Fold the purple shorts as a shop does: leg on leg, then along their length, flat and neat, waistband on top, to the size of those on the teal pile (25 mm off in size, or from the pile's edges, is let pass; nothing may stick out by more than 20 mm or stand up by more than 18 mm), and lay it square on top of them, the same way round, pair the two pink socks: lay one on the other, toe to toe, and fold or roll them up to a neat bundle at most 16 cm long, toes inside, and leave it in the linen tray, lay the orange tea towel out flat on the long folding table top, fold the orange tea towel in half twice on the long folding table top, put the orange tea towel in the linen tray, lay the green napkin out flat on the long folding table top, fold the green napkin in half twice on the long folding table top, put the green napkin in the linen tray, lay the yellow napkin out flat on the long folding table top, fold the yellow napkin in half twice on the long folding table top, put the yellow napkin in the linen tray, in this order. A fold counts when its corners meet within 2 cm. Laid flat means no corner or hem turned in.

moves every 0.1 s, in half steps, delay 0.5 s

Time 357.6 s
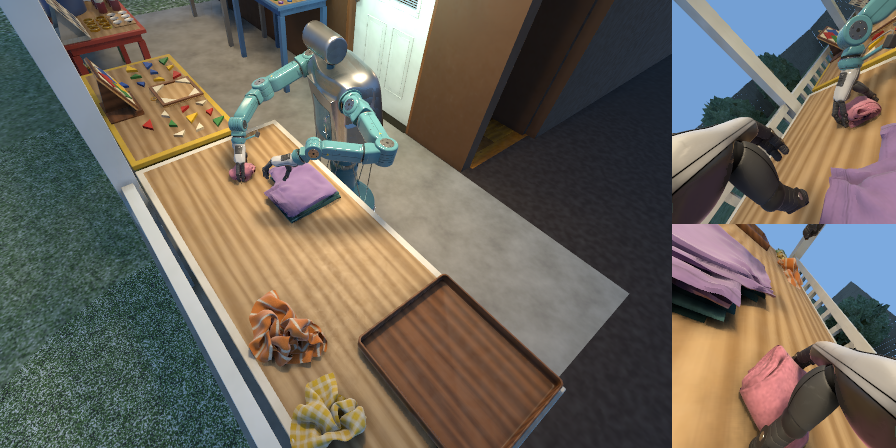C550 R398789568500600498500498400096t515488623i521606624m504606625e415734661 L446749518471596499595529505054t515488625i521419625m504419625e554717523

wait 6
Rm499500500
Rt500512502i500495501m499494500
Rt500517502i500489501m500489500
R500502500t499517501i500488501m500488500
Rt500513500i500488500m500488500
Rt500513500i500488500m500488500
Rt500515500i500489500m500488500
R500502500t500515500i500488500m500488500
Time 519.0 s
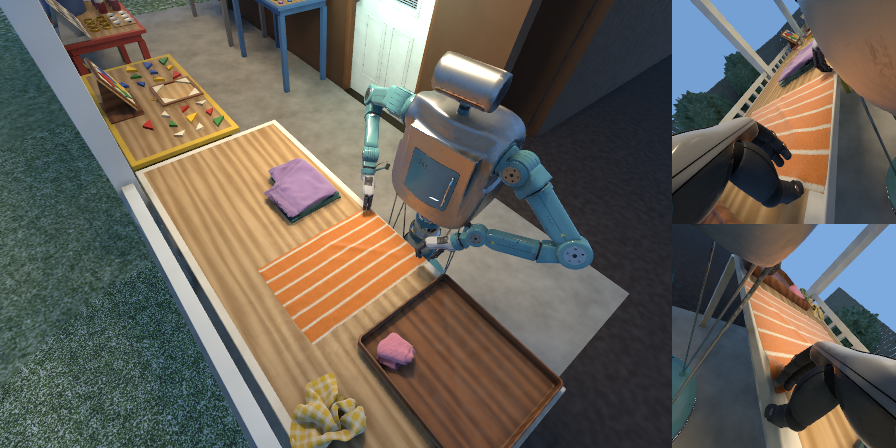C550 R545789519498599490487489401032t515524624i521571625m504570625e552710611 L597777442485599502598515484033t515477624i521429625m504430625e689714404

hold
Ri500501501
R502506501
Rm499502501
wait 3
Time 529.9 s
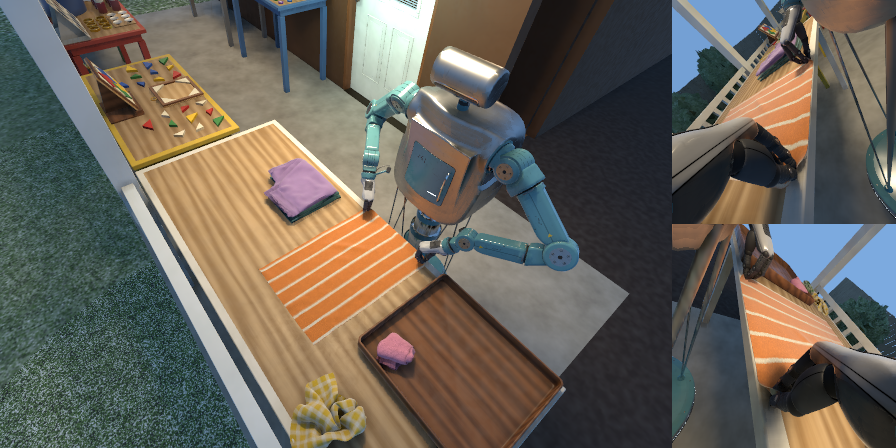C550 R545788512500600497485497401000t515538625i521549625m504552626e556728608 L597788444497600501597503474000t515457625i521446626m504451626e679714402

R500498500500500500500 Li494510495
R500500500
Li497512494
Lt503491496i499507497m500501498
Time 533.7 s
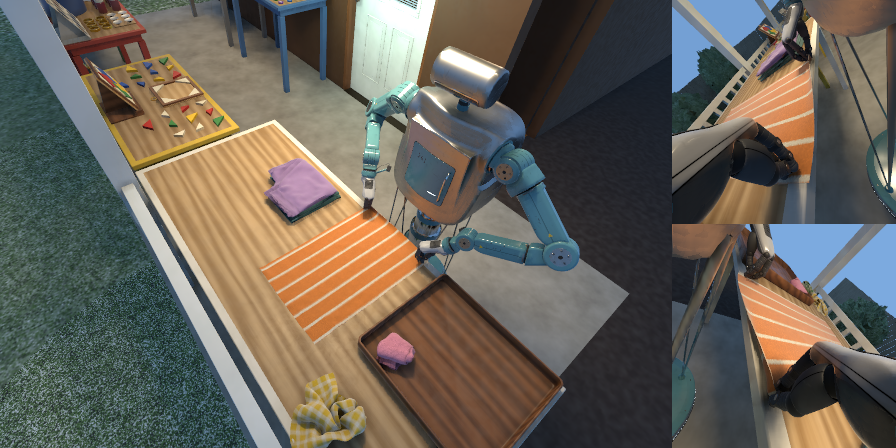C550 R545787514499600496485496401000t516538625i521547624m505547624e555726610 L597788444497600501597503474000t514449621i523453623m504451624e679714402

hold
Li499511495
R500498500
R500492500
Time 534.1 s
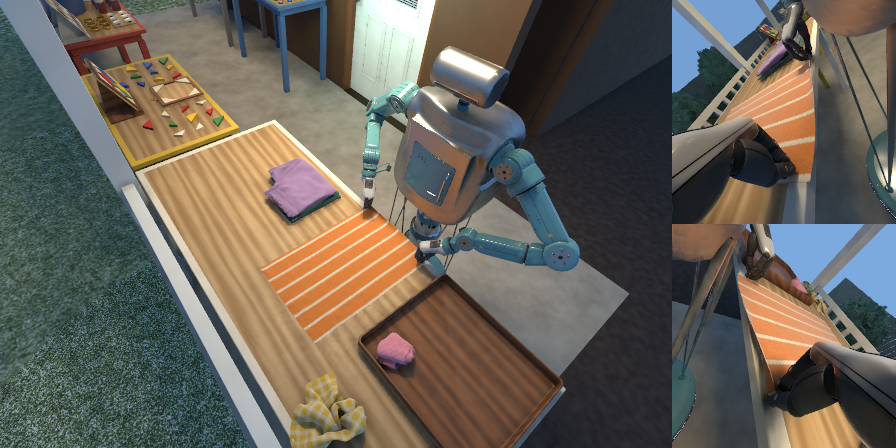C550 R545787514499600496485496401000t516538625i521547624m505547624e555726610 L597788444497600501597503474000t512450621i519453623m503450625e679714402

R499490502
R500490500
R500490500
R500490500
R499492502
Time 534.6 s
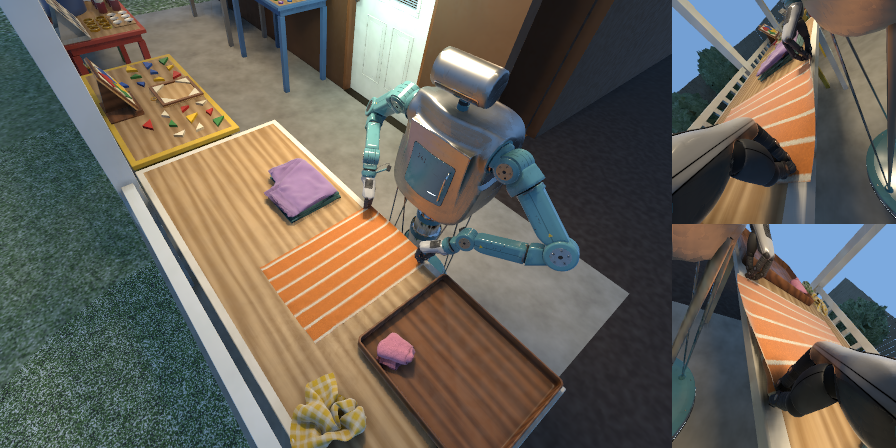C550 R545787514499600496485496401000t516538625i521547624m505547624e555726610 L597788444497600501597503474000t511449621i519452623m503449625e679714402

R499492502
R500490500
R500490500
R500494500
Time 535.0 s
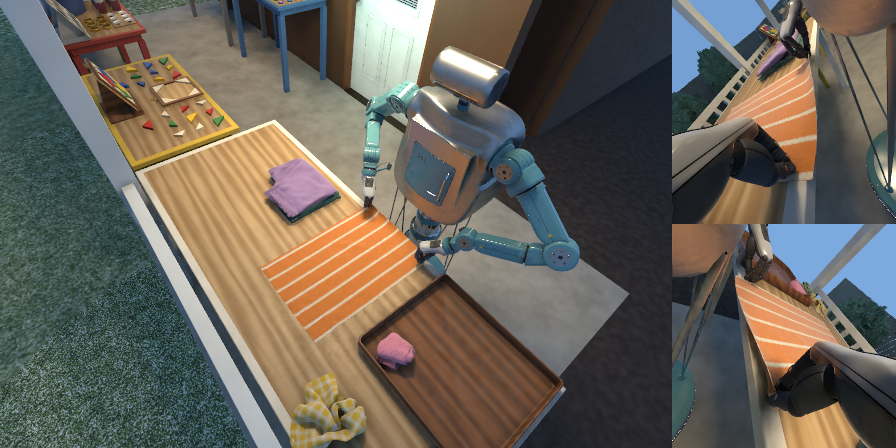C550 R545784514499600496485496401000t516539625i521547625m505545623e555725610 L597788444497600501597503474000t511449621i519452623m503449625e679714402

hold
hold
hold
L503494502501494506500
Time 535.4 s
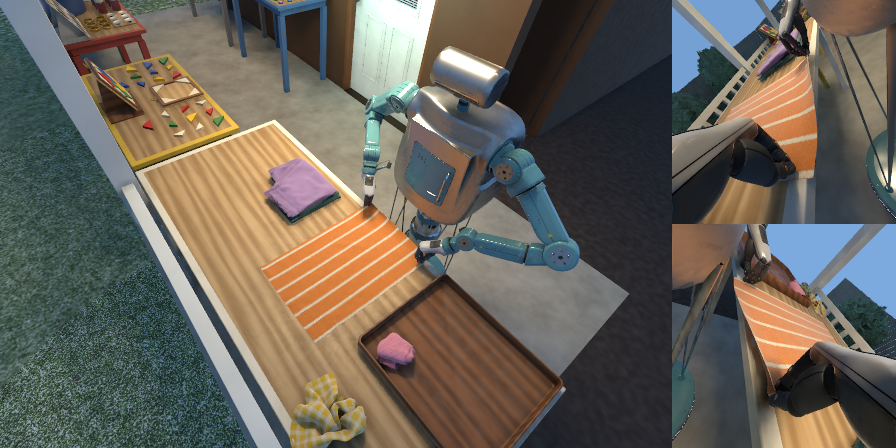C550 R545783514499600496485496401000t516539625i521547625m505545623e554724611 L597788444497600501597503474000t511449621i519452623m503449625e679714402

L508486503501488508500t506492496i501505497m501503498
L512486507502482514500t504512501i502490501m501490500
L514490508503476520500t504526503i501476503m501482501
L519496514504472525500i501480502m500484501
L521500516502474527500t503526504i500481502m501485501
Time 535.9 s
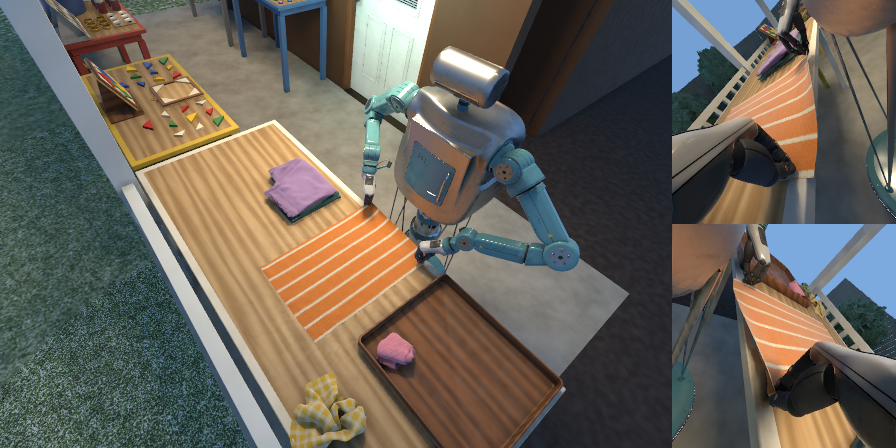C550 R544782514499600496485496401000t516539625i521547625m505545623e554724611 L597788444496600501597504475000t511449621i519452623m503449625e680714402

L518506513500478523500
L511512508500484517500i500496500
L505516504m500499500
L502514501
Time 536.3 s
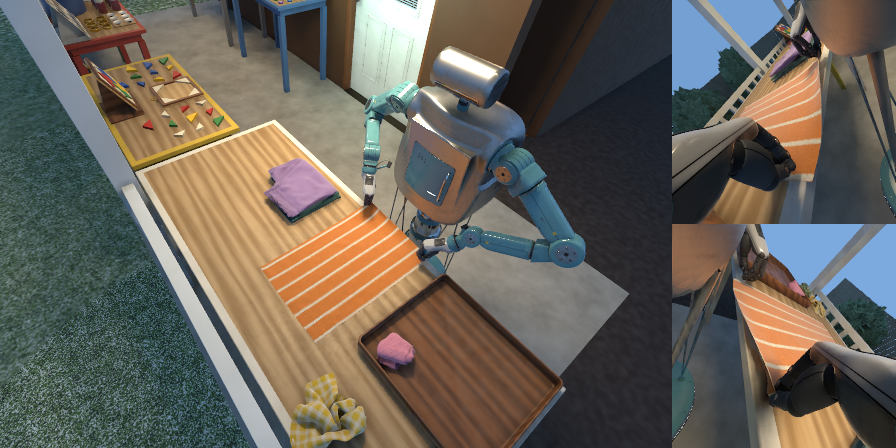C550 R544782514499600496485496401000t516539625i521547625m505545623e554724611 L599785446485599502598516489008t514461622i521439625m504438625e689713409

L500508500
L500504500500498500500
hold
hold
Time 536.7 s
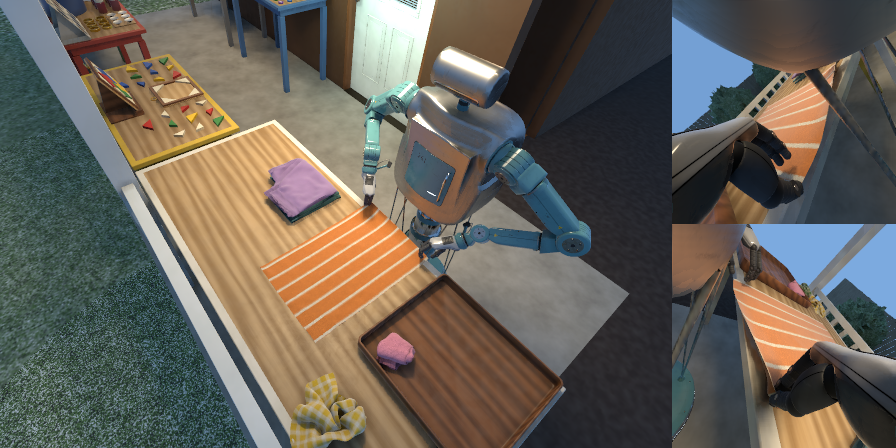C550 R544782514499600496485496401000t516539625i521547625m505545623e554724611 L601786448470595500595530503035t515478624i521428625m504428625e698716421

hold
L498502499
L498508499
L498512499
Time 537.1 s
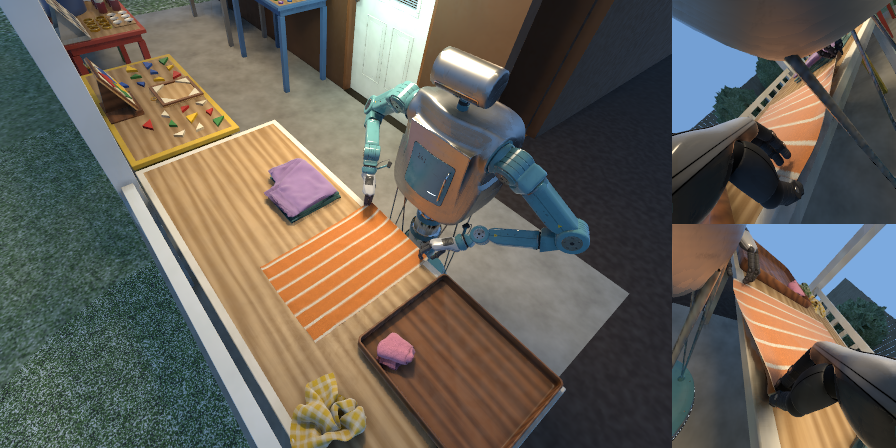C550 R544782514499600496485496401000t516539625i521547625m505545623e554724611 L601788448470595499595530504036t515478624i521428625m504428625e698717422

L497512498498500499500
L497510498
L497510498
L500500500
Lm500499501
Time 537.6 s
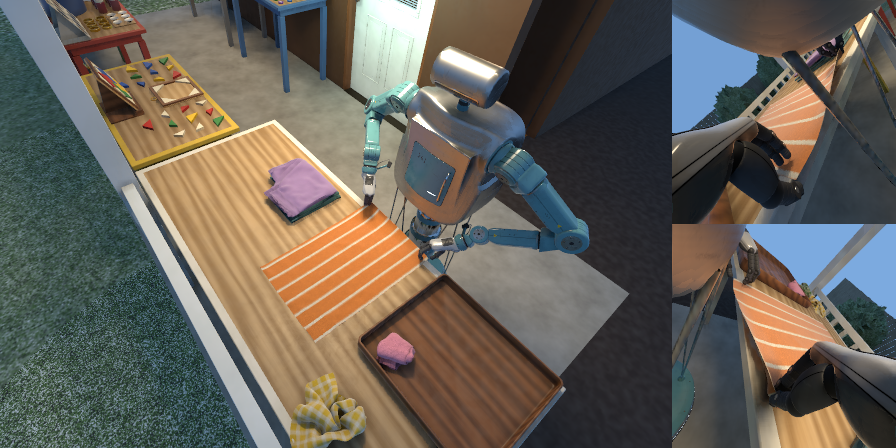C550 R544782514499600496485496401000t516539625i521547625m505545623e554724611 L601789448470595499595530504036t515478624i521428625m504428625e698718423

Lm500499501
hold
hold
hold
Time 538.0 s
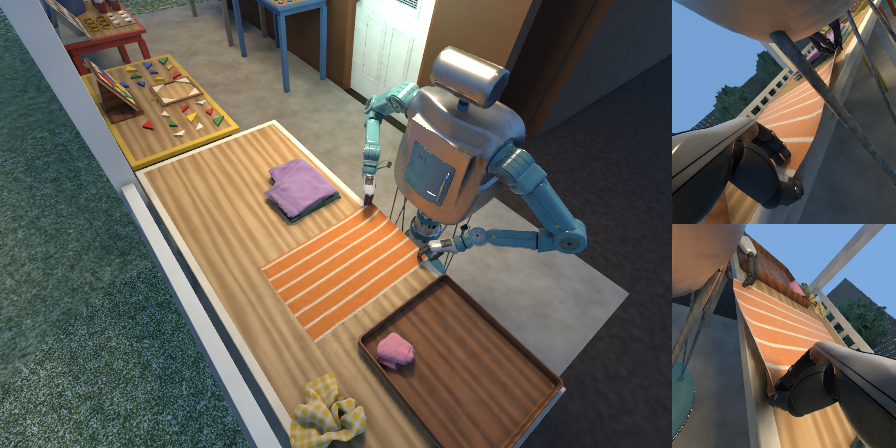C550 R545782514499600496485496401000t516539625i521547625m505545623e554724611 L600790448470595499595530504035t515478624i521428625m504429624e697718423

Li500501500m500501500
L501500498t500496500i500504500m500505500
hold
L500498500i500504500m500505500
L502498501t500497501i500504500m500505500
Li500504500m500505500
L500500500t500497500i500504500m500505500
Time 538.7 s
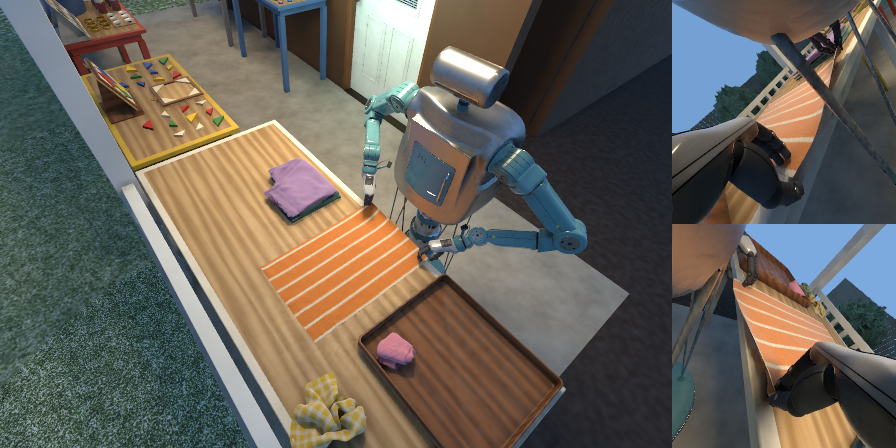C550 R544782514499600496485496401000t516539625i521547625m505545623e554724611 L601790448470595499595530504035t515478624i521428625m504428625e697718423

L498502499t500495500i500505500m500506500
Lt500495500i500505500m500506500
L500504500t500495500i500505500m500506499
Lt500495500i500505500m500501499
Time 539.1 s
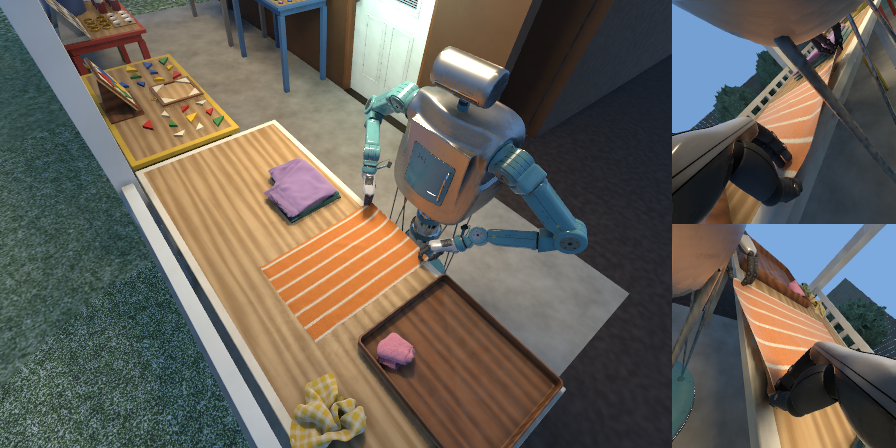C550 R544782514499600496485496401000t516539625i521547625m505545623e554724611 L601790448470595499595530504026t515474624i521434625m504433626e697718422

Lt500495500i500505500
Lt500495500i500506500
Lt500495500i500502500
Lt500494500i500501499
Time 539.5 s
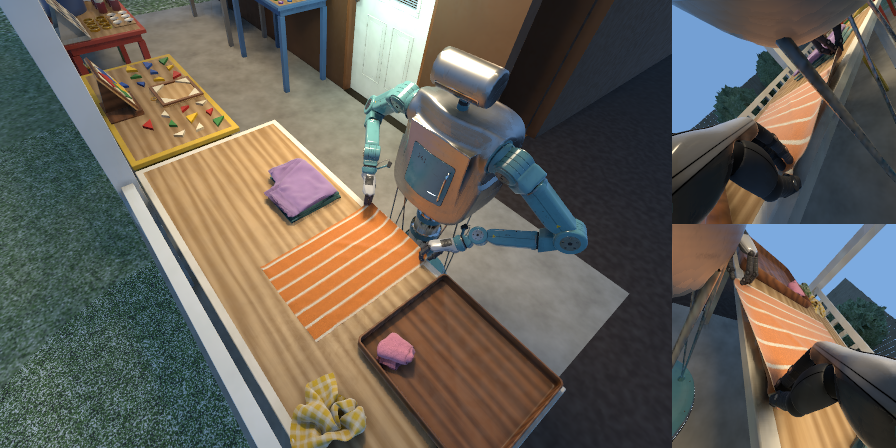C550 R544782514499600496485496401000t516539625i521547625m505545623e554724611 L600789448470595499595530504016t515469625i521439625m504437626e697718422

Lt500496499i500507498m500502500
L500498500500500500500t500492497i500511497m500504499
L500494500t500492497
L500494500
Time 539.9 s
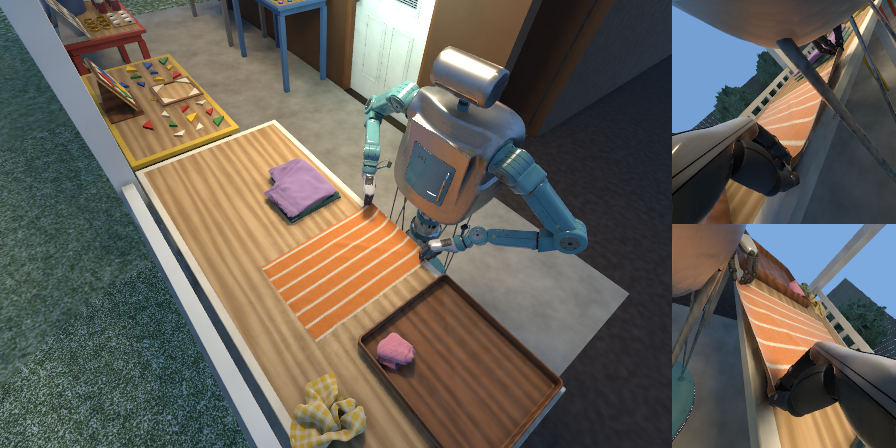C550 R544782514499600496485496401000t516539625i521547625m505545623e554724611 L600789448470595499595530504010t515464625i521442627m504437625e697718422

L503492500501500498500t500493498i499506498
L503490500t501492498i499507498m500501500
L500490500t501491497
L498488499t502490496i499509497m500502499
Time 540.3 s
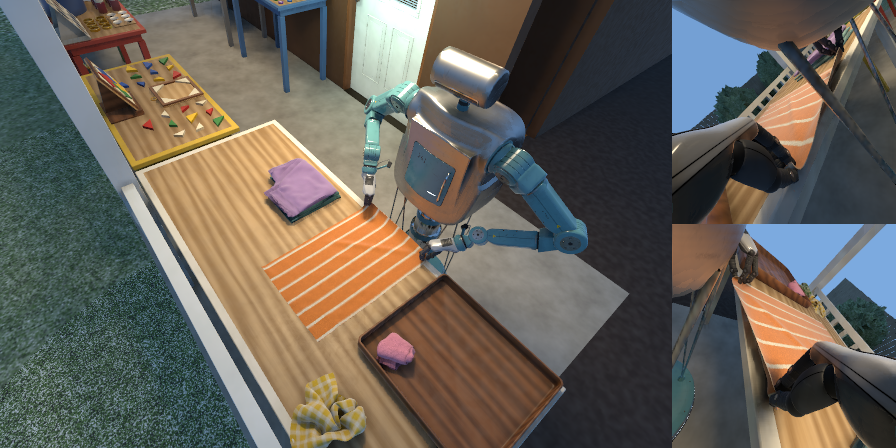C550 R544782514499600496485496401000t516539625i521547625m505545623e554724611 L601789448470595499595530504002t515460624i521446625m504440625e697718422

L498488499t502488496i499510497m500503499
L498488499t502487495i499510496
L500488500500500497500t502486495i499511496
L500488500t502485494i499512495m500502499
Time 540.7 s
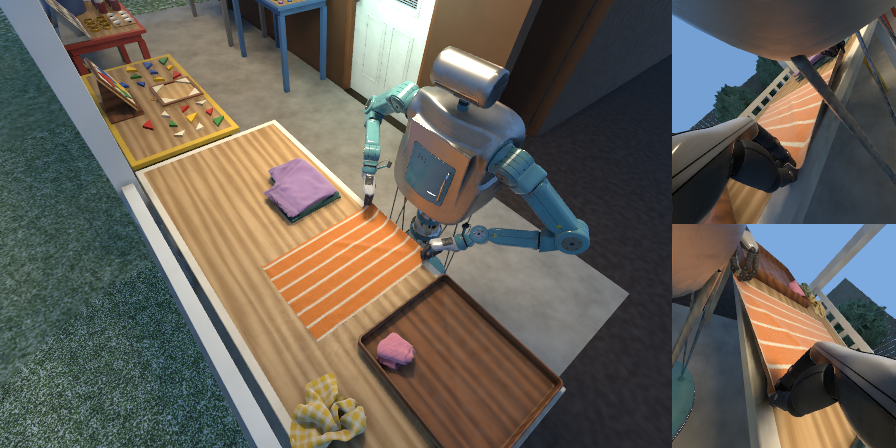C550 R544782514499600496485496401000t516539625i521547625m505545623e554724611 L601787448470596499595530504001t515460624i521447626m504441625e697716421

L500488500t503484494
L500492500t503483493i500513494m500502499
Lt503482493i500514494m500502499
Lt503481492m500503499
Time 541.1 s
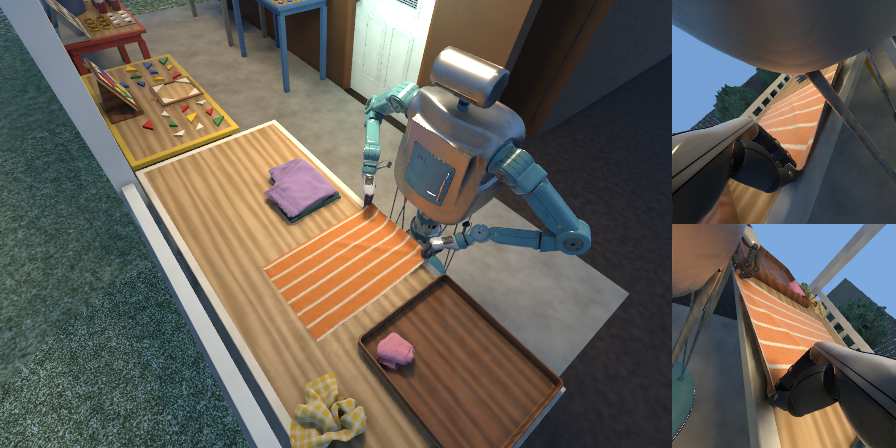C550 R544782514499600496485496401000t516539625i521547625m505545623e554724611 L601784448471596499596529504000t514460624i520447626m504443624e697715419

Lt503481492i497515494
Lt503481492
Lt504481492i497516493
Lt505480492m500502499
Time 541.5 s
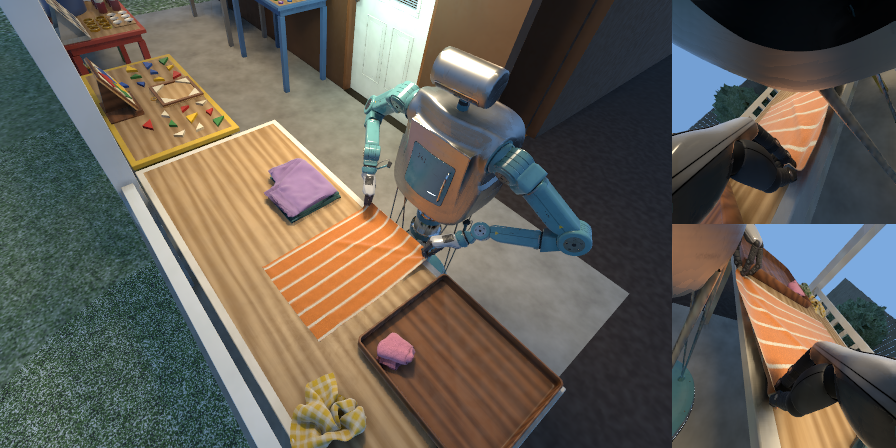C550 R544782514499600496485496401000t516539625i521547625m505545623e554724611 L601783448472596499596528504000t515459624i522448626m504444623e697714418

Li501517493
Lt507480492m501503499
Lt507479491i503518492
Li503519492m501504499 B497500500
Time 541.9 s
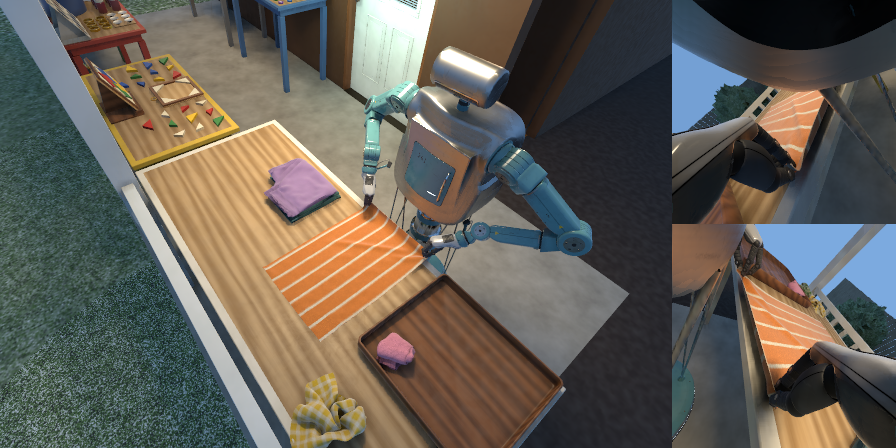C550 R544782514499600496485496401000t516539625i521547625m505545623e554724611 L601783448472596499596528504000t511458623i518447626m504445623e697714418

Lt506478490 B487500501
Lm500505498 B473500501
L505498504t506479490 B459500502
Lt506478490i496517492 B448500502
B442500503
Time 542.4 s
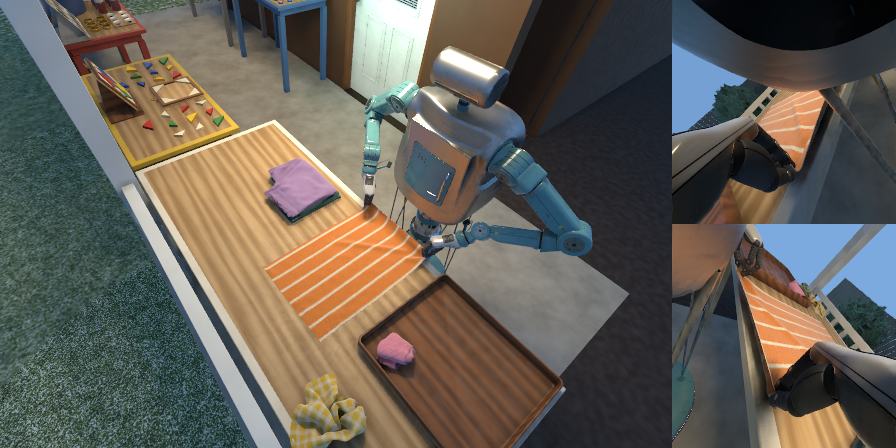C550 R545782514499600497485496401000t516539625i521547625m505545623e554724611 L601783448472596499596528504000t513456623i523449626m504444624e697714418

B440500503
B441500503
Li497518492 B445500502
B454500502
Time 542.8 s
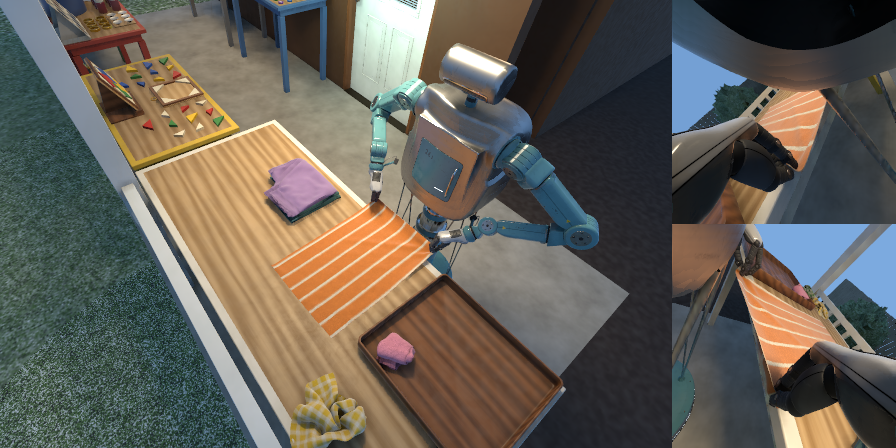C550 R558782524499600497486496401000t516539625i521547625m505545623e567724620 L614783457472596499596528505000t512456623i523449626m504444624e711714428

B465500501
Li498519491 B478500501
Lt507478490m501506497
hold
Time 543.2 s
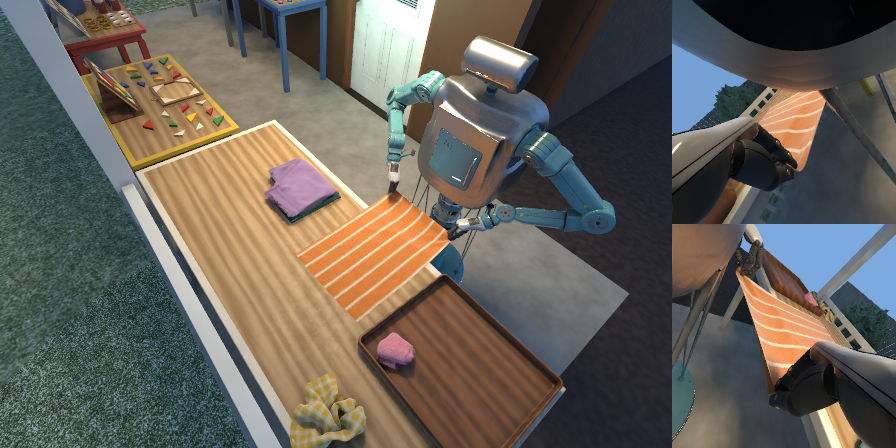C550 R578782539499600496487496401000t516539625i521547625m505545623e587724635 L636783473472596499596529506000t512455623i522449626m504444624e732714444

hold
hold
hold
hold
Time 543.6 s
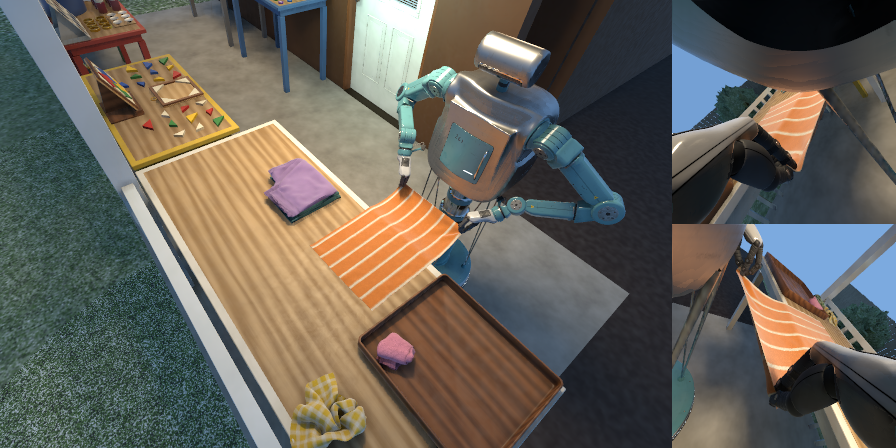C550 R587782545499600496487496401000t516539625i521547625m505545623e595724642 L645783480471596498596529506000t511456623i521449626m504444624e741714451

hold
R493484492494502501500 L489482492500498500500
R488464486492502501500 L477464480501496498500
R478444476486504502500 L464444468500496497500
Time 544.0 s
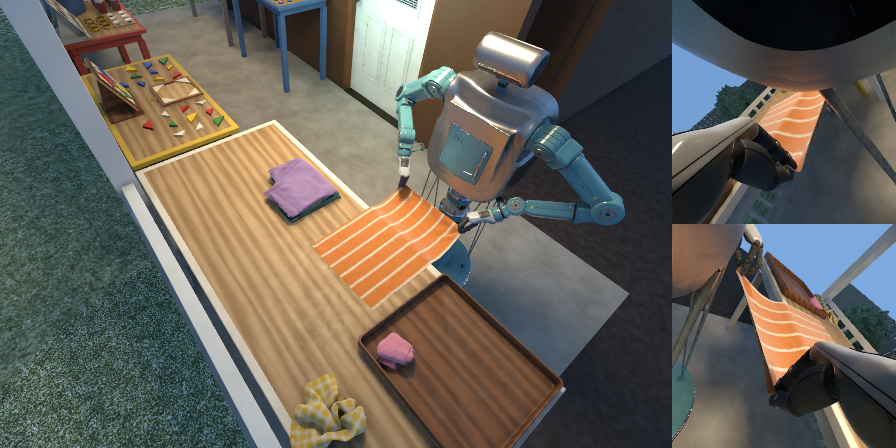C550 R586782545499600496487496401000t516539625i521547625m505545623e594724641 L644783479472596498596528506000t511456623i521449626m505444624e740714451

R472436471483504502500 L465446466500496497500
R480456480 L480468480
R493484492494500501500m500498499 L494490495
R498498499
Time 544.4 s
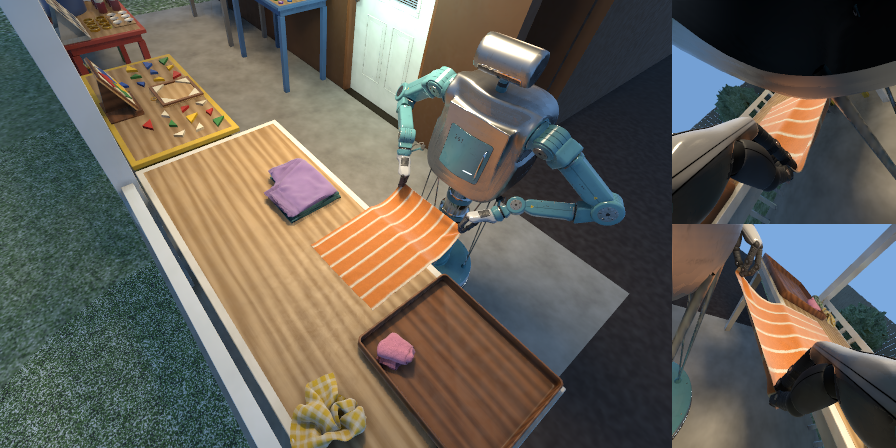C550 R585779543499600493486493401000t516539625i521547625m505545623e594724642 L642779477472596498596528507000t511456623i521449626m505444624e739713448

hold
hold
hold
hold
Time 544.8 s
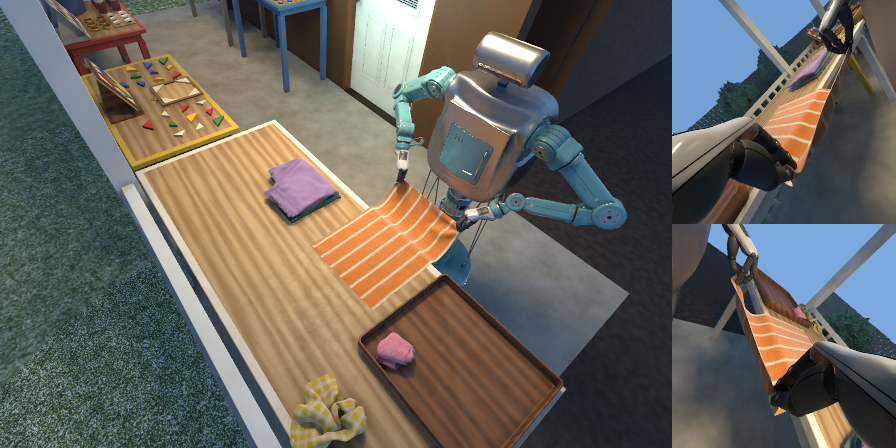C550 R581770539498599485485485402000t514540624i521547625m505542622e591723641 L637772473473596498596527509000t511456623i521449626m505444624e735712443

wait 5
R497500498498498499500 L495500494500508500500
R494498495496492499500 L490498487501516498500
R488494489493486500500 L480492480500526497500
R484492485490484500500 L475484476500534497500
R479488482490484500500 L470478473500538497500
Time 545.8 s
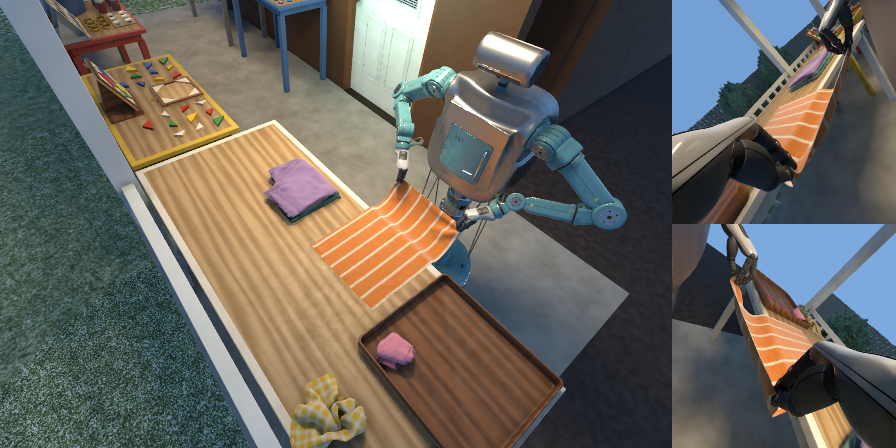C550 R581770539497599485485485402000t514540624i521547625m505542622e591722642 L637772473473596498596527509000t511456623i521449626m505444624e736712443

R476484482492484501500 L468474469500534497500
R470472477 L465464466501520496500
R466460472501500498500 L462452467500504493500
R462442467506506499500 L458438466500496493500
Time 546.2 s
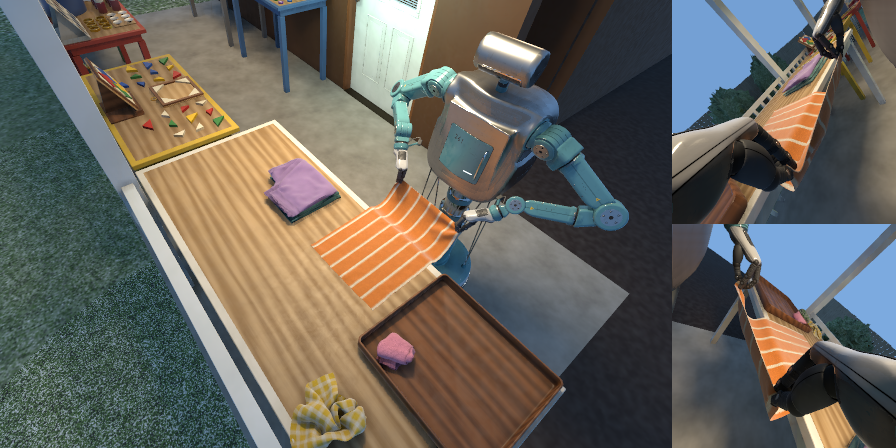C550 R580769537499598481492481402000t514540624i521547625m505542622e585719641 L634771470474597501596526495000t511456623i521449626m505444624e730706435

R458426463507508500500 L455424466500492493500
R453418459508508499500 L453418462499492492500
R451418458508510499500 L452420461498492493500
R451426458506514499500 L450428460498486496500
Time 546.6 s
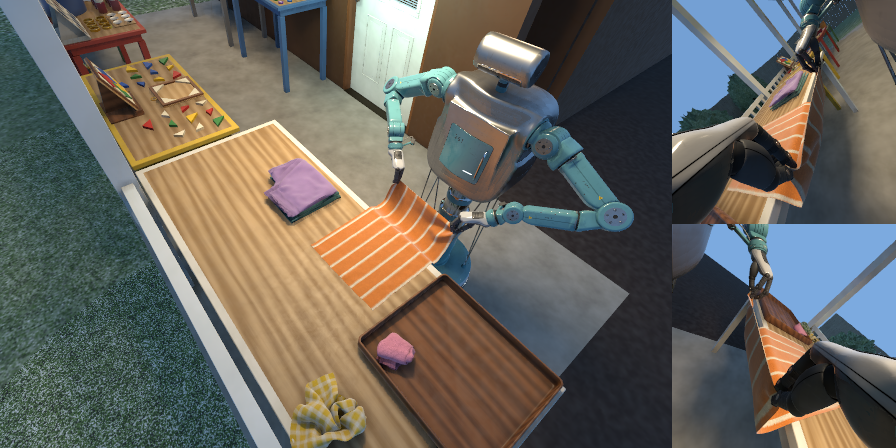C550 R574764532500597477500477403000t514540624i521547625m505543622e576717638 L627764464478597506594523477000t511456623i521449626m505444624e723700427

R450436460502520501500 L450438460500478497500
R447446460499526502500 L450444460500470500500
R446452459496530502500 L447448457499466504500
R445456453496532502500 L447452455498464506500
